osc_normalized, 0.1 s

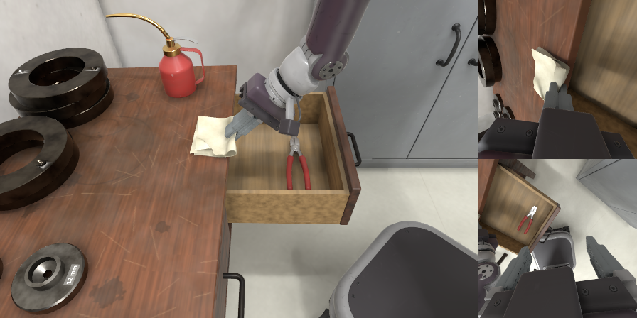R 471 -112 831, 0 0 -100, 0 -100 0, 94. L 502 193 621, 48 48 -73, -52 -51 -68, 4. Camera 136 479 1046, 53 -42 -74, -67 -74 -6

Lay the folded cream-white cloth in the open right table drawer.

[0.000, 0.000, 0.000, 0.000, 0.000, 0.000, -1.00, -0.003, -0.003, 0.042, -0.027, 0.014, 0.020, 1.00]
